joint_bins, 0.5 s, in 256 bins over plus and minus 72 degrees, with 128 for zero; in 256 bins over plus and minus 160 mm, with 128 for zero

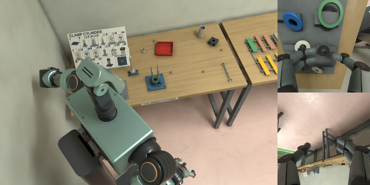R joints -46 -1 122 9 -46 -108, 283 -207 947, 52 12 -85, -23 97 0, 70, tips 0 -44 145, 12 43 147, -12 43 147. L joints -41 56 88 58 -48 57, 197 539 880, 0 0 -100, -51 -86 0, 34, tips 0 26 130, 12 -25 131, -12 -25 131. Torso joints 943. Base. Camera -69 -425 2317, 28 47 -84, 77 -63 -9

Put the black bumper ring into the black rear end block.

128 128 128 128 128 128 141 128 128 128 128 128 128 128 128 128 129 127 127 127 127 127 69 128 128 128 128 128 128 128 128 128 128 128 128 128
